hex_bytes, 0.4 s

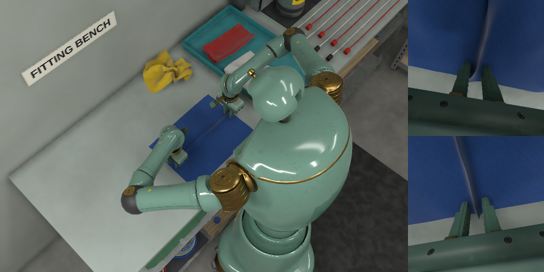R 116 1556 998, 0 100 0, -73 0 68, 21. L -108 1556 760, 0 100 0, 73 0 -69, 20. Base. Camera 2330, 1 87 49, 100 -1 0

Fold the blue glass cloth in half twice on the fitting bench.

7FE8078007F97FA801EAA8047FF7FA800800800D1E800800800
